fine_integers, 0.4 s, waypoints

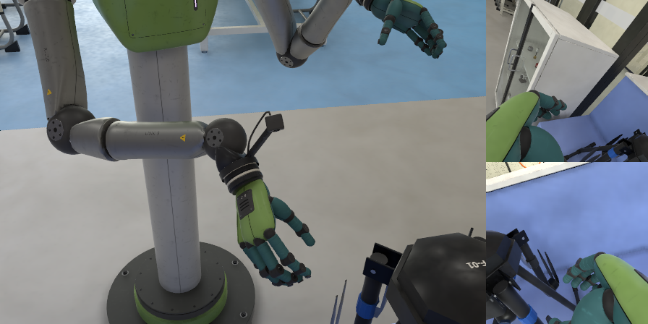R 691 15 352, 48 59 -65, 76 -65 -2, 53, tips 16 16 124, 21 83 126, 4 85 125, -12 88 122, -27 90 109. L 441 398 542, 78 -43 -45, -45 -89 7, 96, tips 15 12 123, 21 -106 124, 4 -106 125, -13 -107 122, -28 -104 102. Camera 1107 -296 890, -73 36 -58, 43 90 1
69087,1455,35167,-23294,-10689,-10597,5309,1581,1627,12439,2084,8336,12567,416,8536,12526,-1231,8820,12162,-2738,8954,10899,44086,39789,54170,23843,-5167,14459,9600,1502,1195,12310,2112,-10563,12425,400,-10616,12531,-1257,-10692,12153,-2816,-10435,10223

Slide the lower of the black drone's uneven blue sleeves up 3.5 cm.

72820,6546,30264,-23518,-10886,-10471,6604,1490,741,12442,2089,8838,12568,413,8702,12523,-1238,8865,12161,-2738,8854,10899,44077,39782,54180,23829,-5176,14463,9600,1501,1195,12310,2112,-10562,12425,400,-10616,12531,-1258,-10692,12153,-2816,-10435,10224
